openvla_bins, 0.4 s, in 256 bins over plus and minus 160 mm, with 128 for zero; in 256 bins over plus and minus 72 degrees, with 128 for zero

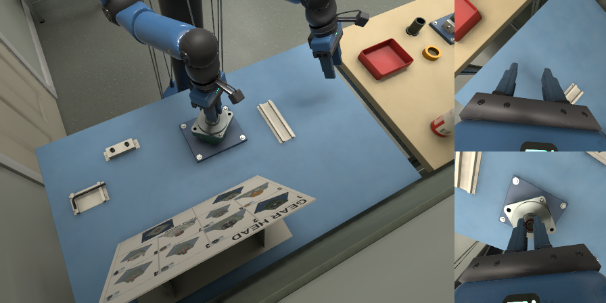R -36 -104 742, 9 46 89, -45 81 -37, 17. L 307 -243 792, 44 58 69, -48 80 -37, 47. Base. Camera 763, 3 -40 -92

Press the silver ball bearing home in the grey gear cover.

128 132 136 128 128 128 47 128 128 128 128 128 128 128 128 128 128
